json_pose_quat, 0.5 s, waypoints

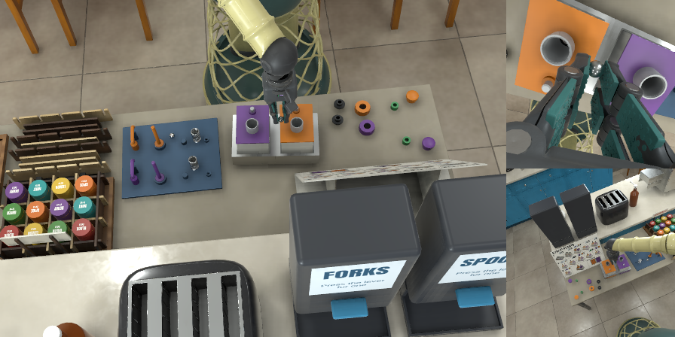R 703 24 976, 1 0 -100, 4 -100 0, 14. Camera 1534 -13 2289, -46 -3 -89, 5 100 -5
{"arm": {"position": [0.703, 0.024, 0.976], "rotation": [0.000, 1.000, 0.018, 0.004], "gripper": 0.014}}

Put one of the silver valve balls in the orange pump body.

{"arm": {"position": [0.701, 0.067, 0.959], "rotation": [-0.002, 1.000, -0.027, 0.004], "gripper": 0.009}}
